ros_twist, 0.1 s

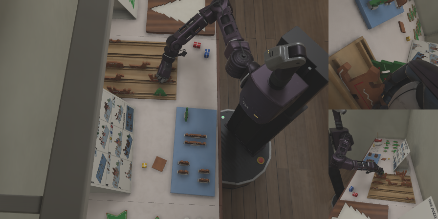R 266 -430 52, 32 -25 -91, 62 78 0, 3, tips 13 32 104, 19 48 105, 5 48 104, -8 34 53, -18 33 48. Base. Camera 702 163 1485, -23 -29 -93, -80 60 0

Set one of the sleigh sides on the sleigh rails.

twist: {linear: {x: -0.007, y: -0.002, z: 0.100}, angular: {x: 0.00, y: 0.00, z: 0.00}}
gripper: {position: 0.000}
thumb: {thumb_x: 0.000, thumb_y: 0.000, thumb_z: 0.000}
index: {index_x: 0.000, index_y: 0.000, index_z: 0.000}
middle: {middle_x: 0.000, middle_y: 0.000, middle_z: 0.000}
ring: {ring_x: 0.000, ring_y: 0.000, ring_z: 0.000}
little: {little_x: 0.000, little_y: 0.000, little_z: 0.000}
cmd_vel: {linear: {x: 0.000, y: 0.000}, angular: {z: 0.00}}
